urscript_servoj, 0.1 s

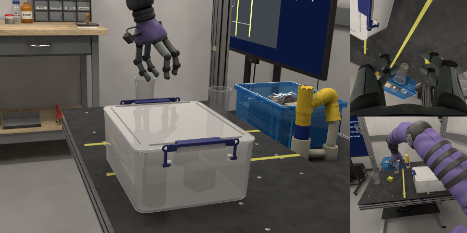R joints 13 52 -12 53 -3 62 -95, 707 -262 963, 14 -26 -96, 24 95 -22, 52, tips 18 -35 147, 18 33 147, -18 33 147, -18 -33 146. Torso joints 505. Camera -396 -812 1207, 87 40 -29, 42 -91 4
servoj([0.2228, 0.9144, -0.2045, 0.9278, -0.0439, 1.0875, -1.6633])
rq_move(149)
set_thumb([0.018, -0.035, 0.147])
set_index([0.018, 0.033, 0.147])
set_middle([-0.018, 0.033, 0.147])
set_ring([-0.018, -0.033, 0.146])
set_torso([0.505])

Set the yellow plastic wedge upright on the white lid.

servoj([0.2665, 0.9597, -0.1207, 0.8565, -0.0038, 1.0362, -1.7773])
rq_move(143)
set_thumb([0.018, -0.036, 0.147])
set_index([0.018, 0.035, 0.147])
set_middle([-0.018, 0.035, 0.147])
set_ring([-0.018, -0.036, 0.147])
